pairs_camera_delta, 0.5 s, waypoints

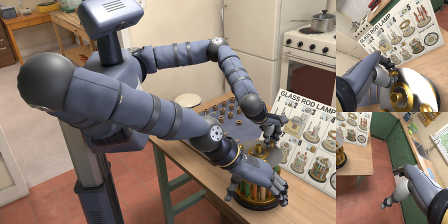R 201 197 734, 11 86 49, 99 -8 -8, 96, tips 15 -12 123, 21 106 124, 4 106 125, -13 107 122, -28 104 102. L 371 108 1127, 11 86 49, -74 40 -55, 13, tips 15 -31 124, 24 -59 125, 6 -58 125, -10 -43 56, -22 -42 51. Base. Camera 892, -11 -86 -49

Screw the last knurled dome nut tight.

R: position x=-1 y=+0 z=+0 rotation rx=-0.1 ry=+0.0 rz=+0.0 | L: position x=-1 y=-2 z=+0 rotation rx=+2.4 ry=+18.7 rz=+10.6 grip=-13 thumb thumb_x=-1 thumb_y=-16 thumb_z=-5 index index_x=-2 index_y=+9 index_z=-3 middle middle_x=+0 middle_y=+5 middle_z=-2 ring ring_x=+0 ring_y=+0 ring_z=+0 little little_x=+1 little_y=+1 little_z=+1 | base forward=+0 left=+0 turn_left=+0.0
